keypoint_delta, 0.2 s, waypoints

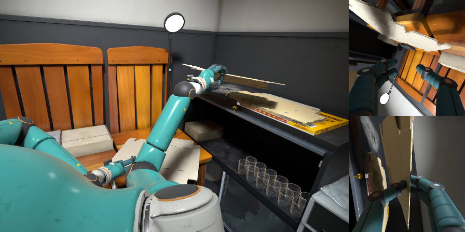R 200 126 797, 68 -17 72, -10 -99 -14, 0, tips 0 -7 143, 12 7 145, -12 7 145. L -172 481 674, 27 27 92, -93 31 19, 39, tips 0 29 146, 12 -28 147, -12 -28 147. Base. Camera 626, 2 37 93, 100 -5 0

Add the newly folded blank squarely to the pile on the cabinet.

R538502528533501462532501463t500516492i500485492m500484492 L511489517514523488506528488t500500500i500500500m500500500 B500500500
